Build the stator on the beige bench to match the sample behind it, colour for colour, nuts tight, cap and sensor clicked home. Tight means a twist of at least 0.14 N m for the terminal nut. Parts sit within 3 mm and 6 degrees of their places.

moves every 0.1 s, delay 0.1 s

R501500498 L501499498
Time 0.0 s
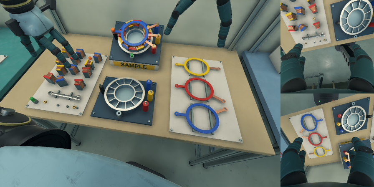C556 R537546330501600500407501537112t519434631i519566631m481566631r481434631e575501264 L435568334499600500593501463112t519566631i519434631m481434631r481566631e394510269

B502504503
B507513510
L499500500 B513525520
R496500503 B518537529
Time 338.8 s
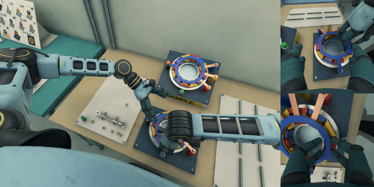C556 R532640286503600508462508408024t518480631i519520631m481520631r481480631e602567266 L525624318571558459450500413112t518566631i519434631m481434631r481566631e417566318

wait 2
R500495499
R501491498
R501488498
R500487498
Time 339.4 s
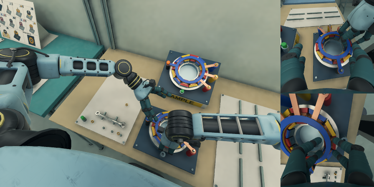C556 R532639286503600508462508408024t519480631i519520631m481520631r481480631e602567266 L525624318571558459450500413112t518566631i519434631m481434631r481566631e417566318

R500486499
R500486500
R500490500
hold
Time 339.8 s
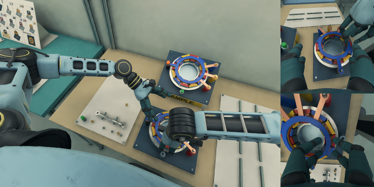C556 R532634286503600508462508408024t519480631i519520631m481520631r481480631e603565266 L525624318571558459450500413112t518566631i519434631m481434631r481566631e417566318

hold
hold
hold
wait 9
R505498498 L497499500502497502500t501497501i500505501m500505501r500495501
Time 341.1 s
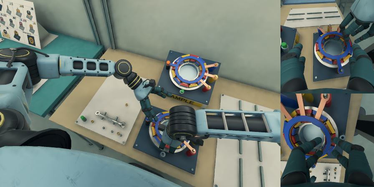C556 R532634286503600508462508408024t519480631i519520631m481520631r481480631e603565266 L525624318571558459450500413112t518566631i519434631m481434631r481566631e417566318

R510497498 L493500501503493505500t500489503i500517504m500517504r500483504
R516495497500500501500 L487500503505489508500t500495500i500504500m500504500r500495500
R521494497 L483501505505486511500t500492499i500503499m500507499r500493499
R524493497500501502500 L480500506506484513500t500500498m500498497r500503497
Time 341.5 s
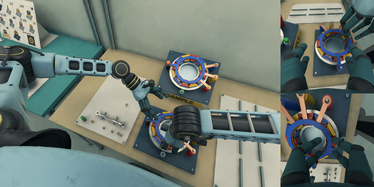C556 R536633286503600507462508408024t519480631i519520631m481520631r481480631e607563263 L521624319570564468458500409100t518558632i519442633m481443633r481557633e413562316

R527493497t500497500i500502500m500502500r500497500 L479500506505482514500t500494499i500506498m500505498r500495498
R529494497500500502500 L479499506505482514500t500496501i500507501m500505501r500495501e488477495
R532495496501500503500t500494500i500506500m500506500r500494500 L479499506504481515500t500487501i500519502m500519502r500481502
R535497495501500503500t500495500i500506500m500506500r500494500 L479498506503481515500t500496500i500504500m500504500r500496500
